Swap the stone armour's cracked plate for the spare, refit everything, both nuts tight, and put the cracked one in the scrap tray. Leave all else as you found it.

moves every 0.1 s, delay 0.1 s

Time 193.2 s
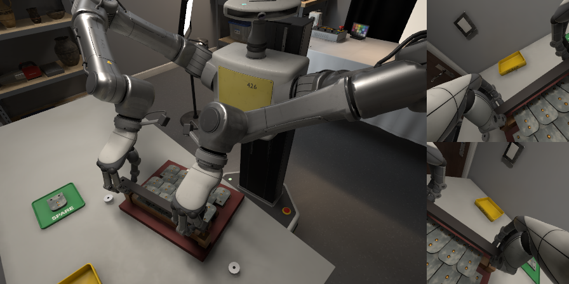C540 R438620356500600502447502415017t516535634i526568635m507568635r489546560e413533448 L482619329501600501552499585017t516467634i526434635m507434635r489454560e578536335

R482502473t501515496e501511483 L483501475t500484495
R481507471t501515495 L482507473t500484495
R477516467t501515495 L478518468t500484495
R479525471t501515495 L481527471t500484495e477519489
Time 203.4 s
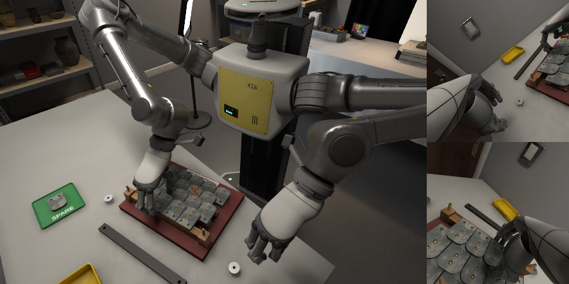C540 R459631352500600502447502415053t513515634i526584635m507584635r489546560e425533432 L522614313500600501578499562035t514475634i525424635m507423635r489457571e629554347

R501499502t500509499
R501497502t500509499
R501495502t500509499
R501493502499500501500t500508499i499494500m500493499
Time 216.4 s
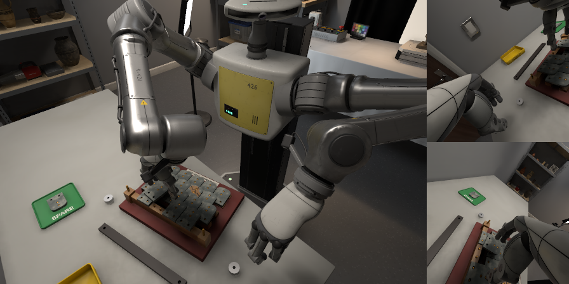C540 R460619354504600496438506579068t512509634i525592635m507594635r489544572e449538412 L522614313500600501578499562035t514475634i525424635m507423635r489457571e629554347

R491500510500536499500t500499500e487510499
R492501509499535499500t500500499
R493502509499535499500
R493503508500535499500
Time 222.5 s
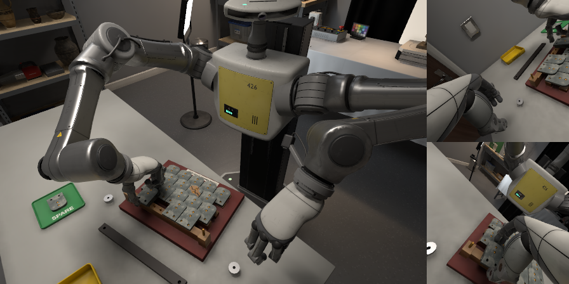C540 R448627358498600496552505585065t512510634i526591635m507592635r489543570e429551415 L522614313500600501578499562035t514475634i525424635m507423635r489457571e629554347

hold
hold
R500499501500500499500
hold
hold
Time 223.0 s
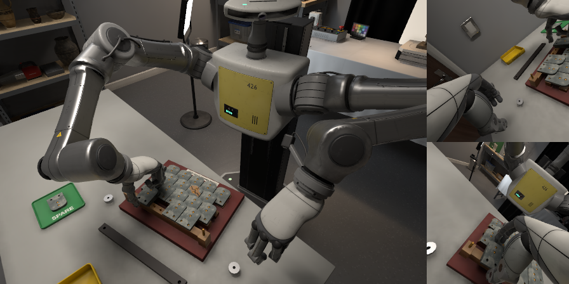C540 R448627358499600496552504585066t512509634i526591635m507592635r489543571e428551415 L522614313500600501578499562035t514475634i525424635m507423635r489457571e629554347

R498501500506497497500t500501500m500499500
R497502498510495494500m500500501
R498504498508496495500m500499500
R499503500i500499500
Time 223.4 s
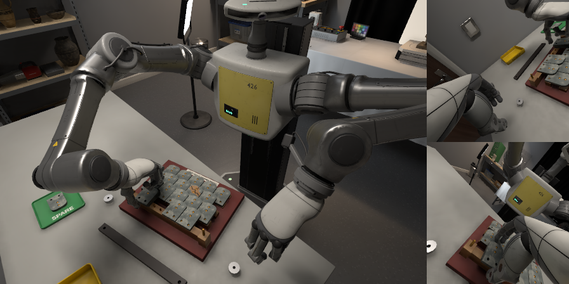C540 R447628358505600505548493587065t512510634i526591635m507592636r489543571e430558411 L522614313500600501578499562035t514475634i525424635m507423635r489457571e629554347

R500502502
R500501503
hold
hold
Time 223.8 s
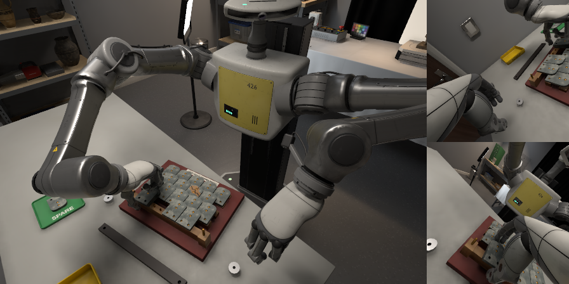C540 R447629358505600506548493587065t512510634i526591635m507591635r489543571e430559410 L522614314500600501578499562035t514475634i525424635m507423635r489457571e629554347

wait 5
R500499502
hold
hold
Rt500502500i500498500m500498500
Rt501505500i500495500m500495500
Ri500495500
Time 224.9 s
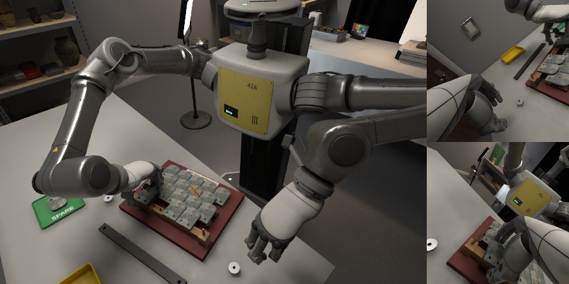C540 R447629358505600506548493587063t512511634i526590635m507590635r489543571e430558410 L522614313500600501578499562035t514475634i525424635m507423635r489457571e629554347

Rt501504500i500495500m500495500
Rt500501500i500499500m500499500
Rt500504500i499498500m500499500r500500498
Rt500504500r500500497
Rt500504500i500497500m500498500r500500497
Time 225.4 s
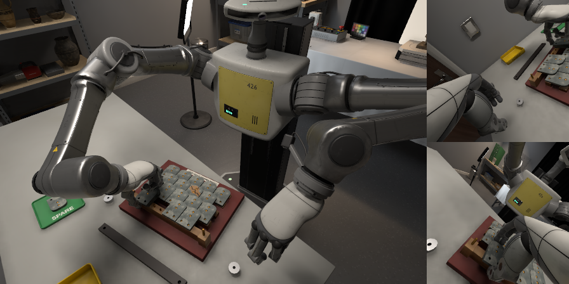C540 R447629358505600506548493587054t513515634i526585635m507586635r489543570e430558410 L522614313500600501578499562035t514475634i525424635m507423635r489457571e629554347

Rt500504500r500500497
Rm500497500r500501498
Rr500501498
R500499502
R500496502501500500500
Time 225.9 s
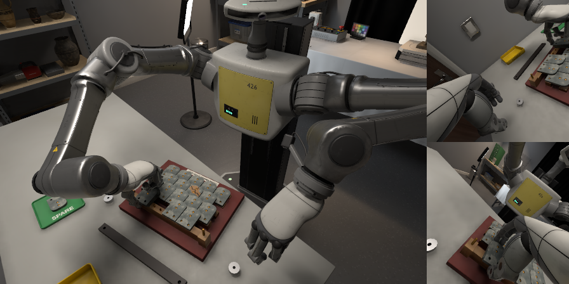C540 R447629358505600506548493587053t513516634i526585635m507585635r489544566e430558410 L522614313500600501578499562035t514475634i525424635m507423635r489457571e629554347

R501493503
R502494503500501500500
R502497504500503500500
R502499505500504500500
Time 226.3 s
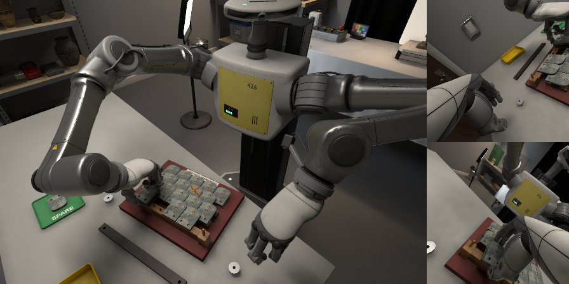C540 R448627359504600506550492586053t513515634i526584635m507585635r489544566e430557411 L522614313500600501578499562035t514475634i525424635m507423635r489457571e629554347

R501499505500504500500
hold
hold
hold
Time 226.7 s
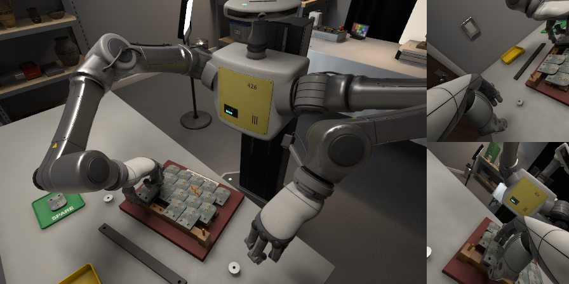C540 R448627359505600506553492585053t513515634i526584635m507585635r489544566e429557412 L522614313500600501578499562035t514475634i525424635m507423635r489457571e629554347

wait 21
Rt500505499
hold
hold
hold
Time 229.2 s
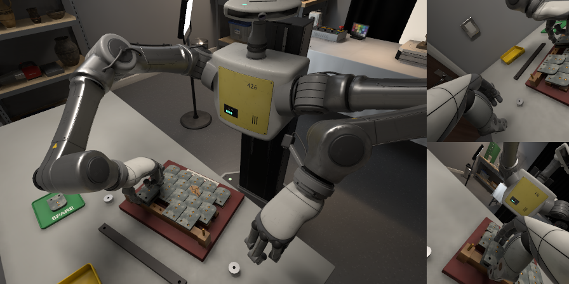C540 R448627359505600506553492585053t513516634i526585635m507585635r489544566e429557412 L522614313500600501578499562035t514475634i525424635m507423635r489457571e629554347

R500500502499500500500
R500502502e502500499
R500502501499501500500
R500502500
R500503501
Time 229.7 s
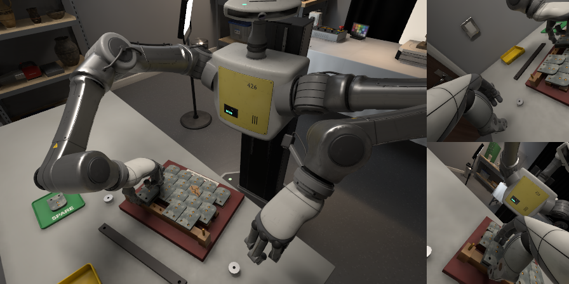C540 R448628359505600505553493584053t513516634i526585635m507585636r489544566e429556412 L522614313500600501578499562035t514475634i525424635m507423635r489457571e629554347

hold
R500501501
hold
hold
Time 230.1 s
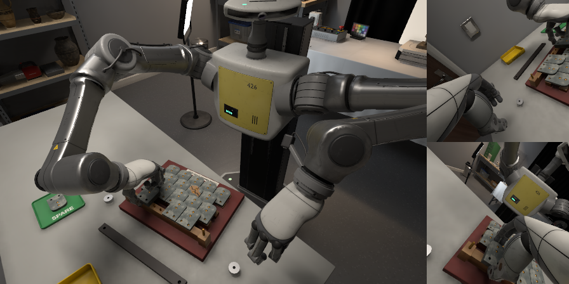C540 R448629359505600505553493584053t513516634i526585635m507585635r489544566e429557412 L522614313500600501578499562035t514475634i525424635m507423635r489457571e629554347

hold
Rt500502500i500499500m500499500
Rt500499500i500499500m500499500
Ri500501500m500501500
Rt500499500
Rt500499500i500502500m500502500
Ri500502500
Rt499496500i500504500m500504500
Rt500497500i500504500m500504500r500500502
Rr500499504
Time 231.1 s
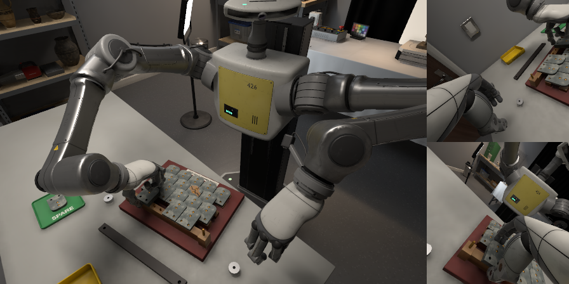C540 R448629359505600505553493584062t512512634i526589635m507590636r489544566e429557412 L522614313500600501578499562035t514475634i525424635m507423635r489457571e629554347

Rr500499504
Rr500499503
Rr500500502
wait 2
R500489502500499500500
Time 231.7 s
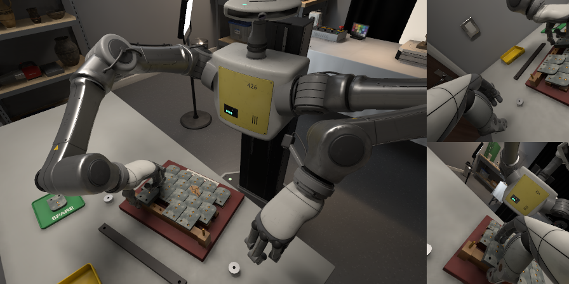C540 R448629359505600505553493584063t512511634i526590635m507591636r489543571e429557412 L522614313500600501578499562035t514475634i525424635m507423635r489457571e629554347

R502479500
R511476495
R522482489
R531490484
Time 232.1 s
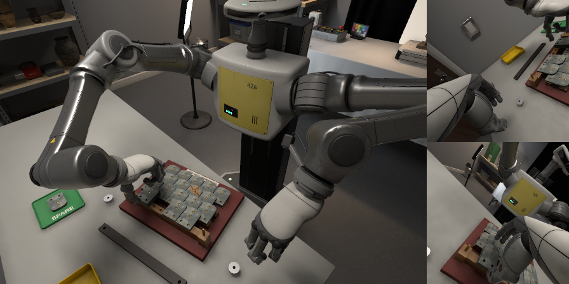C540 R451622357505600505553493585063t512511634i526590635m507591636r489543571e433555410 L522614314500600501578499562035t514475634i525424635m507423635r489457571e629554347

R535497482
R537500481
R536501480
R536503480e535521478
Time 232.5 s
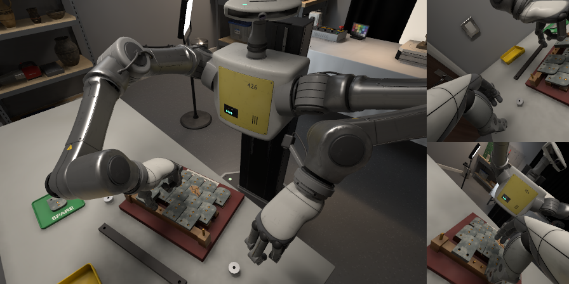C540 R466621349504600506553493585063t512511634i526590635m507591636r489543571e444560402 L522614313500600501578499562035t514475634i525424635m507423635r489457571e629554347

R534505481
R524512487
R512518493
R502514499
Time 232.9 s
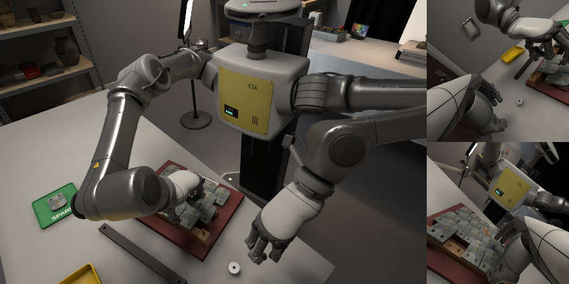C540 R478625342504600506553493585063t512511634i526590635m507591636r489543571e454568396 L522614313500600501578499562035t514475634i525424635m507423635r489457571e629554347

hold
R500500502
R501499502
hold
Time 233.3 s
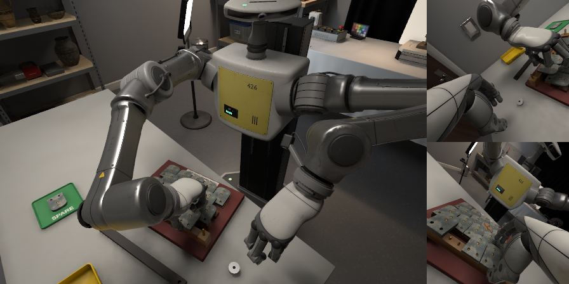C540 R478627341505600506553493585063t512511634i526590635m507591636r489543571e454569396 L522614313500600501578499562035t514475634i525424635m507423635r489457571e629554347

hold
hold
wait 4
R499502502
R498504502
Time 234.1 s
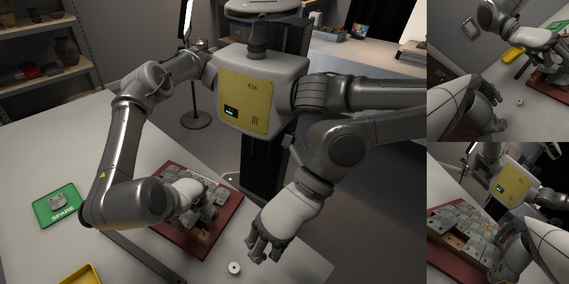C540 R478627341505600505553493585063t512511634i526590635m507591636r489543571e454569396 L522614313500600501578499562035t514475634i525424635m507423635r489457571e629554347

R498506503500500501500
R498505503
R500504502
R500503502
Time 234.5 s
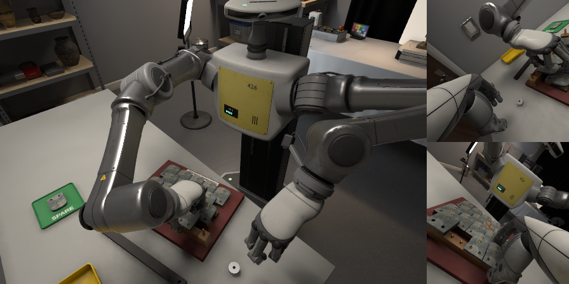C540 R477630341504600506553493585063t512511634i526590635m507591636r489543571e454570396 L522614313500600501578499562035t514475634i525424635m507423635r489457571e629554347

R500503502
R500503502
hold
R500500502
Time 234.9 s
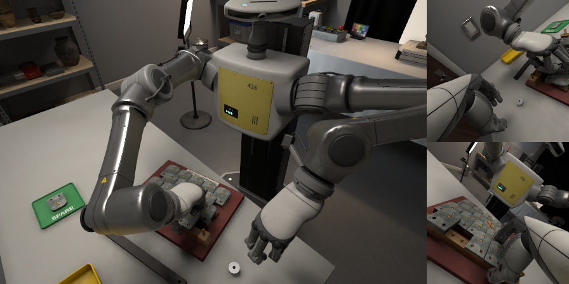C540 R477631341504600506553493585063t512511634i526590635m507591635r489543571e454571396 L522614313500600501578499562035t514475634i525424635m507423635r489457571e629554347

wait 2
Rt501504500i499496500m500496500
Rt501505500i499495500m500495500
Rt501505500i500495500
Rt501504500i500497500m500495500
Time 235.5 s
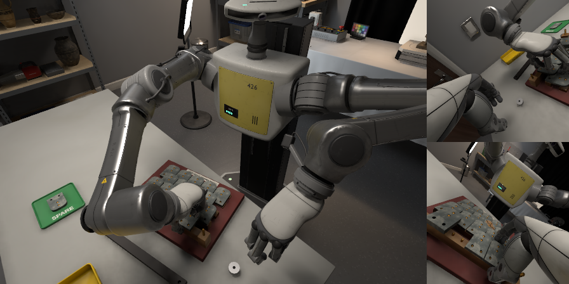C540 R477631341504600506553493585057t513515634i525587635m507589635r489543571e454571396 L522614313500600501578499562035t514475634i525424635m507423635r489457571e629554347

Rt500503500m500498500
Rt500503500r500500497
Rt500504500i500497500m500498500
Rt500504500r500500497
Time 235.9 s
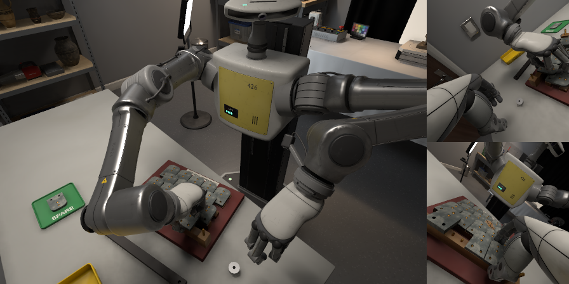C540 R477631341504600506553493585054t513516634i526586636m507588635r489544569e454571396 L522614313500600501578499562035t514475634i525424635m507423635r489457571e629554347

Rt500504500m500497500r500501497
Rt500504500
Rt500504500
R500499502r500500499
R500497502499500500500
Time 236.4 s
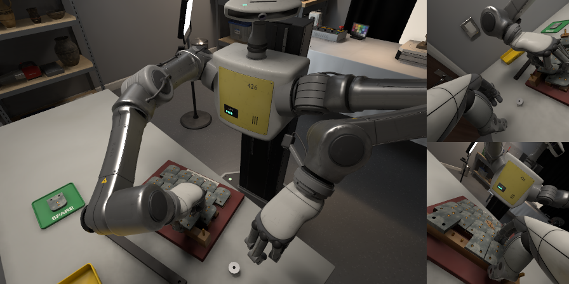C540 R477631341504600506553493585053t513517634i526586636m507587635r489544566e454571396 L522614313500600501578499562035t514475634i525424635m507423635r489457571e629554347

R499494502
R499493503
R500493503
R500492502
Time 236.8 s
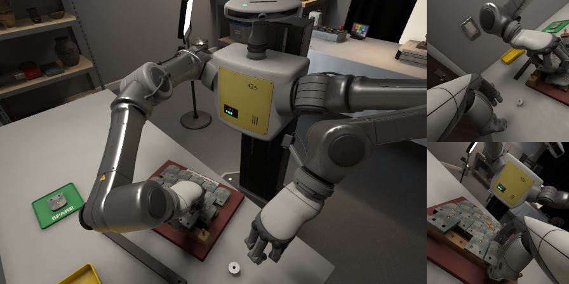C540 R477629341504600505553494585053t513516634i526585636m507586636r489544565e453569396 L522614313500600501578499562035t514475634i525424635m507423635r489457571e629554347

R500493502
hold
R500498503
hold
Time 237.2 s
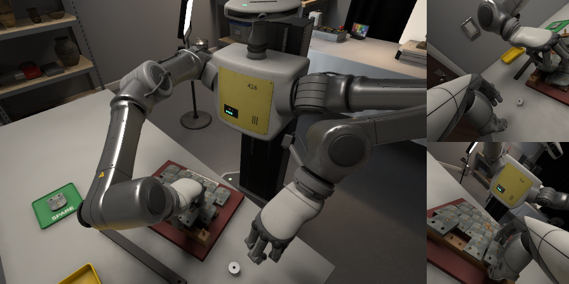C540 R477628341504600505553494585053t513516634i526585636m507586636r489544565e453569396 L522614313500600501578499562035t514475634i525424635m507423635r489457571e629554347

hold
R500499502
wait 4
R511499507500501499500
R523499512
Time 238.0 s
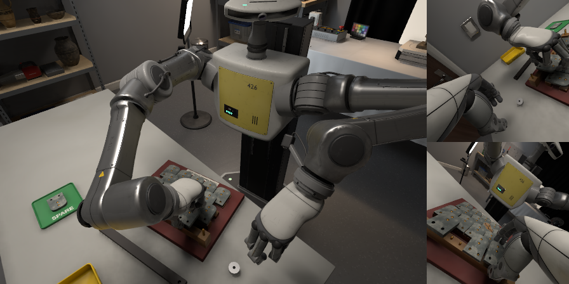C540 R479628342504600505553493584053t513516634i526585636m507586636r489544565e453568397 L522614313500600501578499562035t514475634i525424635m507423635r489457571e629554347

R526502513500501500500
R521505511500501500500
R511506506
R503504503500501499500
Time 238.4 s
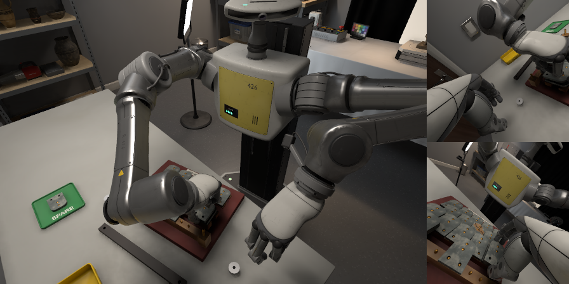C540 R487630345504600505554493584053t513516634i526585636m507586636r489544565e453564398 L522614313500600501578499562035t514475634i525424635m507423635r489457571e629554347

R500503502
R500502502
R501502502
R500502502
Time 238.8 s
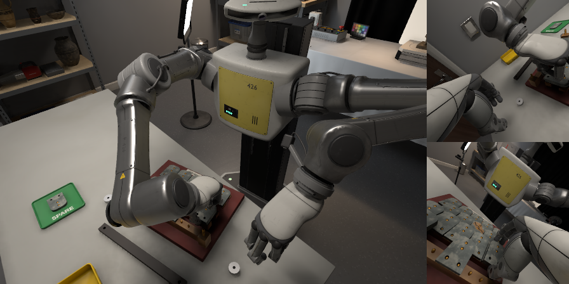C540 R487631346505600505555493584053t513516634i526585636m507586636r489544565e453565398 L522614313500600501578499562035t514475634i525424635m507423635r489457571e629554347

R500501502
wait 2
Rt500502500i500498500m500499500
Rt500501500i500500501m500499500
Rt500499500i500501500m500501500
Rt500499500
Rt500499500i500501499m500502500
Rt500498500i500502500m500502500
Rt500498500i500503500m500502500
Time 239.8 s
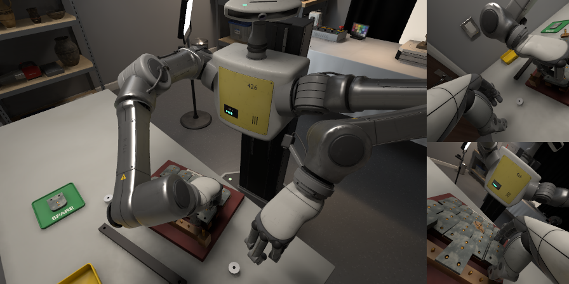C540 R487632346505600505555493584058t513514634i526588636m507589636r489544565e453565398 L522614313500600501578499562035t514475634i525424635m507423635r489457571e629554347

Rt500498500i500502500r500500501
Rr500499503
Rr500499504
Rr500499504
Rr500500502
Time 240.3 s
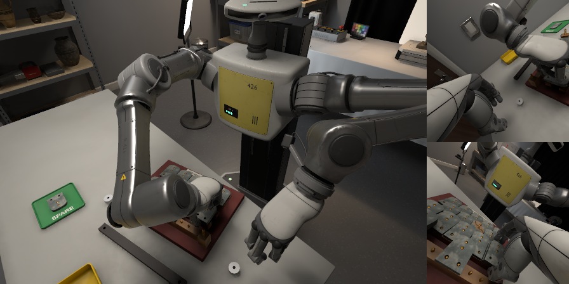C540 R487631346505600505555493584060t512513634i526589636m507589636r489543570e453565398 L522614313500600501578499562035t514475634i525424635m507423635r489457571e629554347

hold
R497494502t500499500i500501500m500501500
R493484502500499500500e503494501
R482481503t500498500i500502500m500502500
R468486504500499500500r500500501
